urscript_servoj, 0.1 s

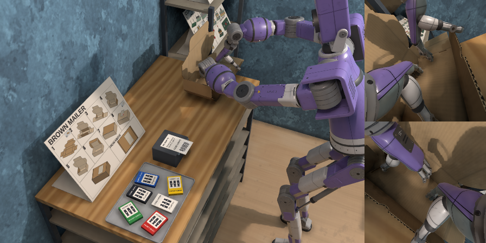R joints 90 44 -70 83 66 -80 34, 547 -228 864, -43 -2 -90, 90 5 -43, 96, tips 15 -18 121, 21 105 124, 4 106 126, -12 107 122. L joints 87 -3 -59 42 67 -54 -33, 613 -115 829, 1 -2 -100, -43 90 -2, 96, tips 15 23 117, 21 -116 118, 4 -117 119, -14 -118 115. Torso joints 429. Base. Camera 66 1389 2067, 30 -66 -68, -91 -41 0
servoj([1.5784, 0.7709, -1.2188, 1.4523, 1.1441, -1.3912, 0.5868]) # right
rq_move(0) # right
set_thumb([0.015, -0.018, 0.121]) # right
set_index([0.021, 0.105, 0.124]) # right
set_middle([0.004, 0.106, 0.126]) # right
set_ring([-0.012, 0.107, 0.122]) # right
servoj([1.5149, -0.0587, -1.0299, 0.7386, 1.1627, -0.9439, -0.5715]) # left
rq_move(0) # left
set_thumb([0.015, 0.023, 0.117]) # left
set_index([0.021, -0.116, 0.118]) # left
set_middle([0.004, -0.117, 0.119]) # left
set_ring([-0.014, -0.118, 0.115]) # left
set_torso([0.429])
set_base([0.000, 0.000, 0.0000])

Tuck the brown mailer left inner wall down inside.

servoj([1.5684, 0.7646, -1.2214, 1.4360, 1.1348, -1.3733, 0.5803]) # right
rq_move(1) # right
set_thumb([0.015, -0.012, 0.124]) # right
set_ring([-0.012, 0.106, 0.122]) # right
servoj([1.5221, -0.0765, -1.0320, 0.6945, 1.1608, -0.9438, -0.5731]) # left
set_thumb([0.016, 0.022, 0.118]) # left
set_middle([0.002, -0.113, 0.120]) # left
set_ring([-0.016, -0.119, 0.114]) # left
set_base([0.000, 0.000, 0.0002])
